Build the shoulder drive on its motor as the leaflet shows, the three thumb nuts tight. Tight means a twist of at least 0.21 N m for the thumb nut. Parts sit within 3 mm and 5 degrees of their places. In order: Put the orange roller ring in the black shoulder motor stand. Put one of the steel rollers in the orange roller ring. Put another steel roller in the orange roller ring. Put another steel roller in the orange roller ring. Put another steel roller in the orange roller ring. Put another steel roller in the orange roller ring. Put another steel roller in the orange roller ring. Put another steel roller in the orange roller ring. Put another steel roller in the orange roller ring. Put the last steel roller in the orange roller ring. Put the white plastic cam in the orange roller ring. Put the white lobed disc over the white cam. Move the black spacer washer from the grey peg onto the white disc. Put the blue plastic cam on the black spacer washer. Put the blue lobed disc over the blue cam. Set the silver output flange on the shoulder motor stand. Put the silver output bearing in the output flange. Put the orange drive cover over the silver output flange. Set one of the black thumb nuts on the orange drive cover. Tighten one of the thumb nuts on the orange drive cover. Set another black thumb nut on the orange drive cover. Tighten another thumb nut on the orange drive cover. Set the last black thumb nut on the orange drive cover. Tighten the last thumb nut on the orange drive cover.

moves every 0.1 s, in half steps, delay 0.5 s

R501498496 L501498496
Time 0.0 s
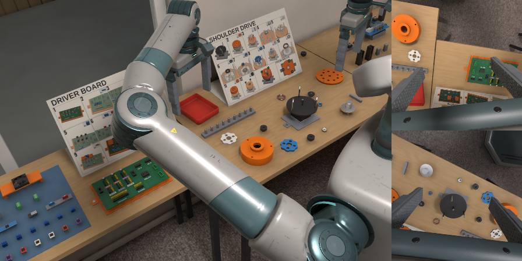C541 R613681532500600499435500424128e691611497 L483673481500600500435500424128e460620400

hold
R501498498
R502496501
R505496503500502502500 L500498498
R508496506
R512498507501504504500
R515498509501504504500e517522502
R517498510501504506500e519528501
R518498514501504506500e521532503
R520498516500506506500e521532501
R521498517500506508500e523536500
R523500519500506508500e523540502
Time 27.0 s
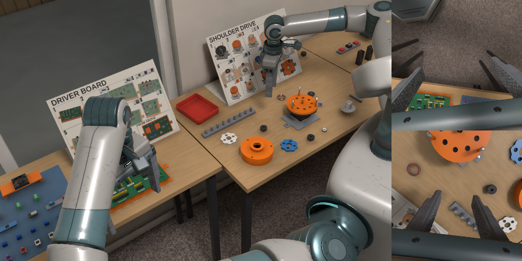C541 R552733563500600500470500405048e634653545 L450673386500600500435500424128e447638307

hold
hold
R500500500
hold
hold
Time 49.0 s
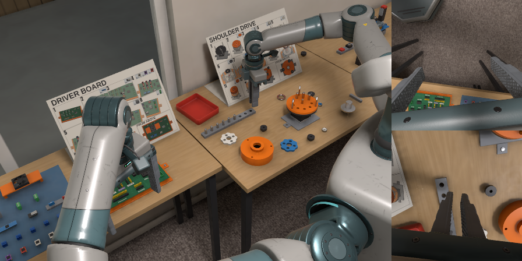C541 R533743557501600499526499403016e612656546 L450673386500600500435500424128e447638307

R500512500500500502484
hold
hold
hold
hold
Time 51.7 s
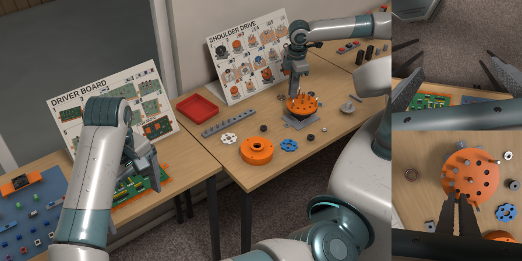C541 R577734557500600500517500401009e660658538 L450673386500600500435500424128e447638307

hold
R501500498
R501504498
R501508498
R501510498
R500512498
R500512498
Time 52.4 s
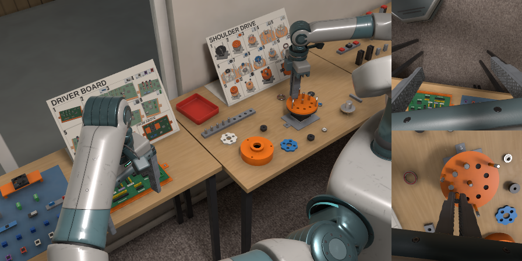C541 R578734557500600500517500401009e660658538 L450673386500600500435500424128e447638307

R501512498
R501508498
hold
hold
R501502498500500500510
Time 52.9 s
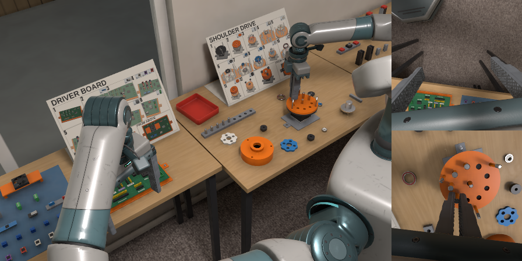C541 R578736557500600500517500401009e660659538 L450673386500600500435500424128e447638307

R501502498500500500508
hold
hold
R500494500
R500478498
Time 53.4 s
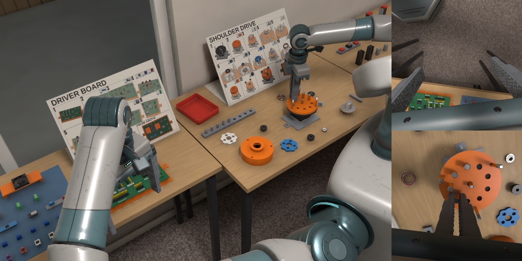C541 R578737557500600500517500401014e660659538 L450673386500600500435500424128e447638307

R494462500e490482502
R474454496500498500500
R451458494500496500500
R415476490500490500500
R386498487500486500500
R363516487500482500500
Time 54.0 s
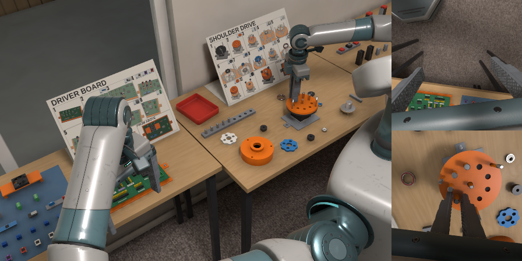C541 R578736557500600500517500401017e660659538 L450673386500600500435500424128e447638307

R352528486500480500500e346484528
R346532485500478500500e342490521
R346532485500478500500e336494512
R346532485500478502500
R348534485500478502500
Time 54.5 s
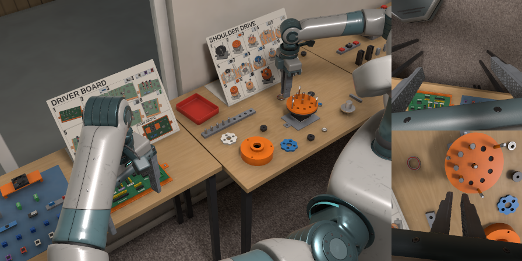C541 R564731556500600500522500402017e645654543 L450673386500600500435500424128e447638307

R360544486500482502500
R379554487500486502500
R416564492
R451568496e438536491
R481564499
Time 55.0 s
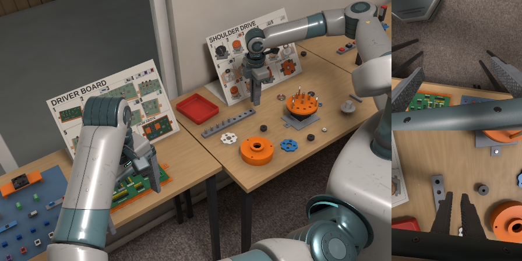C541 R534738554501600500536499407017e614653546 L450673386500600500435500424128e447638307

R494552500
R500532500
R502516500502498501484
hold
hold
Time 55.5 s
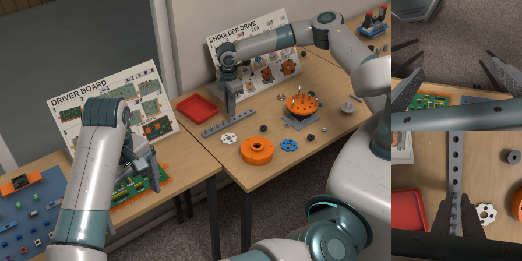C541 R515749552501600499543499409017e596659544 L450673385500600500435500424128e447638307

R502502500500500500500
hold
hold
hold
R502480500
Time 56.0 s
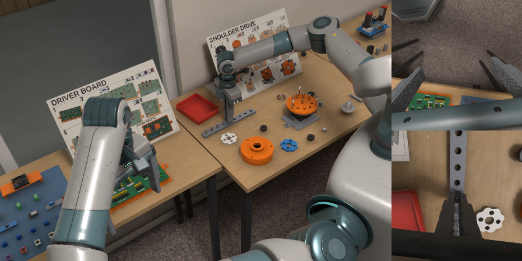C541 R514755552500600500543500410009e595661544 L450673385500600500435500424128e447638307

R506458500
R523430500500498500500
R547414498500494500500
R584414497500488500500e589456511
R619422497500480500500e620460511
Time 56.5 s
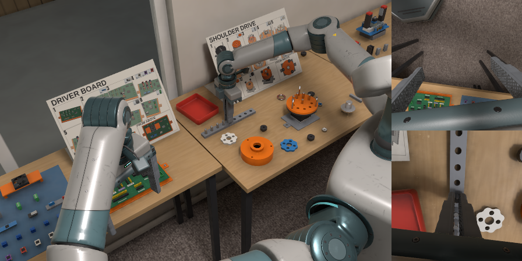C541 R514755552500600500543500410009e595661544 L450673385500600500435500424128e447638307

R642432497498474500500e640470508
R654438496498470499500e651480501
R658440495498468499500e655490494
R660442495500468498500e655498486
R658440495500470498500e655504478
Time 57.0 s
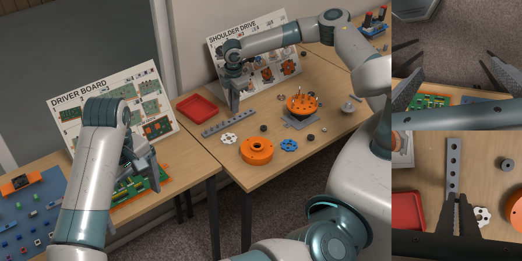C541 R524740552500600501548501412009e608654545 L450673385500600500435500424128e447638307

R656444496500472498500e645508470
R641458495497476497500
R621480496497482497500
R586516497499488496500
R553546497500494498500
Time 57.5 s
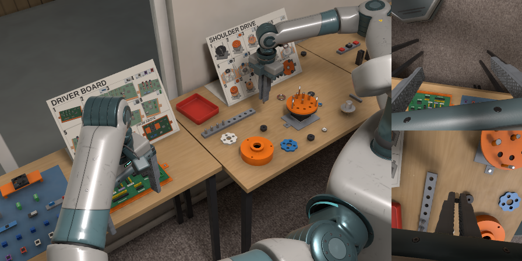C541 R554728551499600501565501424009e639652544 L450673386500600500435500424128e447638307

R526560498
R510556498
R504538499
hold
hold
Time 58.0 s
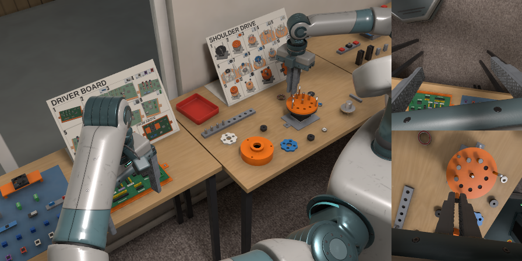C541 R576726551500600500574500432009e660656538 L450673386500600500435500424128e447638307

hold
hold
hold
R500500498
R500502498
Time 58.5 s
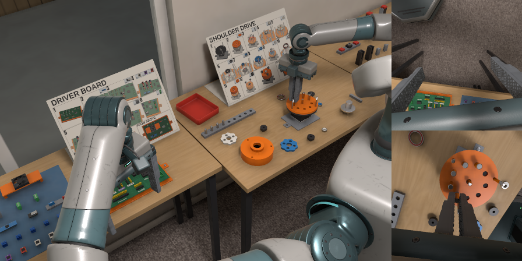C541 R577734551500600500574500432009e661658538 L450673386500600500435500424128e447638307

R500506498
R502508500
R502510500
R501512498
R501514498
hold
R501506498
hold
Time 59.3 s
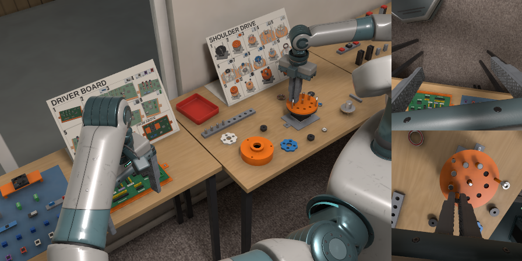C541 R577735551500600500574500432009e660659538 L450673386500600500435500424128e447638307

hold
R502498500
hold
hold
hold
